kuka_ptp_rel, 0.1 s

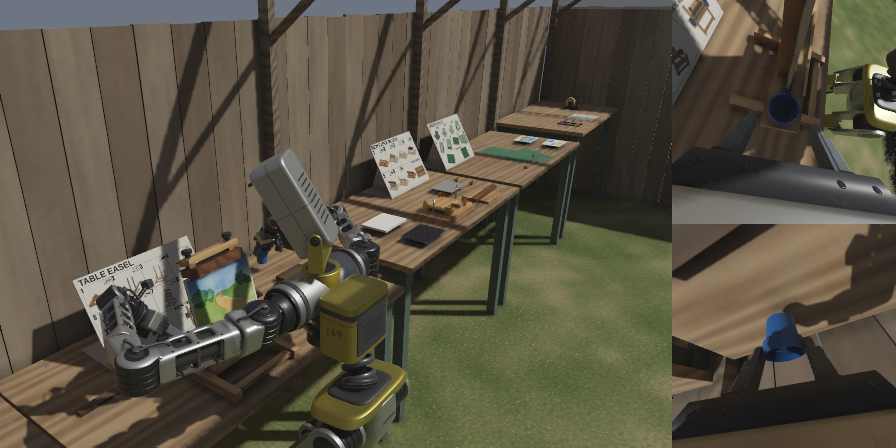R joints 94 42 -116 47 98 -42 20, 682 -441 92, 56 -11 -82, 20 98 1, 54. L joints 106 81 -101 109 -47 82 -60, 350 259 197, -13 -64 -75, -98 0 17, 72. Torso joints 308. Base. Camera -760 1025 1036, 55 -75 -38, -81 -59 0

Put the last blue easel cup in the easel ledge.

R: PTP_REL {A1 2.26, A2 2.25, A3 -0.88, A4 5.18, A5 1.30, A6 -1.13, A7 -2.05}
R: GRIP(43.9)
L: PTP_REL {A1 1.43, A2 0.00, A3 1.04, A4 -2.98, A5 0.85, A6 3.77, A7 -0.49}
SET_torso({t1 1.0})
